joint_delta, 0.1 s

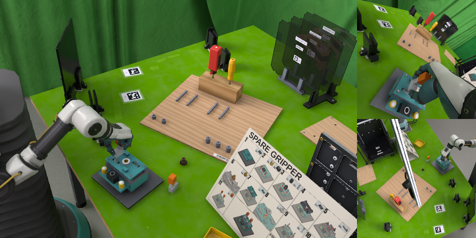R joints -1 21 127 31 -86 -8, 408 -248 146, 0 0 -100, 91 41 1, 29, tips 15 25 124, 24 69 125, 6 69 125, -10 42 56, -22 41 51. Torso joints 383. Base. Camera 205 -1165 1088, 32 69 -66, 92 -39 3

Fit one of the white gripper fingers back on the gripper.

R501480501486491490485t502524493i498488497m500488496r500500500l501500500 B500500500
